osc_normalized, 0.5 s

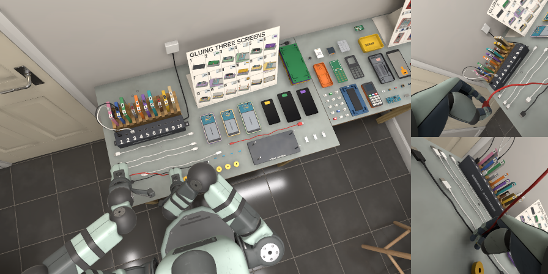R 409 17 21, 14 -11 -99, 99 0 14, 0, tips 13 46 99, 20 41 104, 4 34 100, -8 36 47. L 415 171 302, 0 14 -99, -100 0 0, 6, tips 13 -26 104, 13 -49 105, 6 -38 53, -9 -36 47. Base. Camera 230 -40 1253, 25 -9 -96, -28 -96 2

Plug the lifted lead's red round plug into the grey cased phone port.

[-0.007, 0.001, -0.016, 0.000, 0.000, 0.000, 1.00, -0.003, -0.022, 0.017, 0.000, 0.012, 0.009, 0.002, 0.007, 0.009, 0.000, 0.000, -0.009, -0.002, 0.000, 0.001, 0.000, 0.000, 0.000, 1.00, 0.000, 0.000, 0.000, -0.002, -0.007, -0.002, 0.000, 0.000, 0.000, 0.000, 0.000, 0.000, 0.000, 0.000, 0.000]
